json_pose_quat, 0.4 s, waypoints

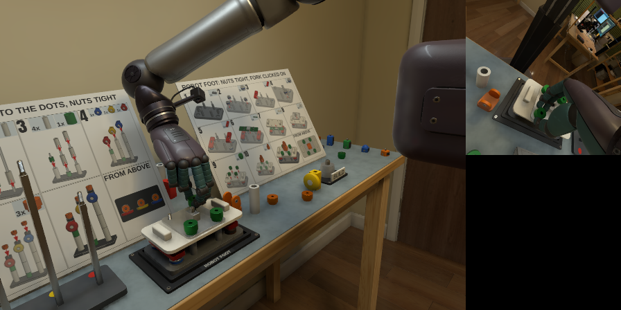R 495 107 79, 0 0 -100, -100 4 0, 17, tips 15 30 125, 23 62 125, 6 62 126, -10 43 56, -22 42 51. Base. Camera 52 398 329, 71 -63 -31, -68 -73 -6
{"arm": {"position": [0.495, 0.107, 0.079], "rotation": [0.001, -0.691, 0.722, -0.001], "gripper": 0.017, "thumb": [0.015, 0.030, 0.125], "index": [0.023, 0.062, 0.125], "middle": [0.006, 0.062, 0.126], "ring": [-0.010, 0.043, 0.056], "little": [-0.022, 0.042, 0.051]}, "base": [0.000, 0.000, 0.000]}

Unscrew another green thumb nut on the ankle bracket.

{"arm": {"position": [0.494, 0.108, 0.084], "rotation": [-0.001, -0.418, 0.908, -0.002], "gripper": 0.030, "thumb": [0.015, 0.024, 0.124], "index": [0.023, 0.069, 0.125], "middle": [0.006, 0.070, 0.125], "ring": [-0.010, 0.042, 0.060], "little": [-0.021, 0.039, 0.055]}}
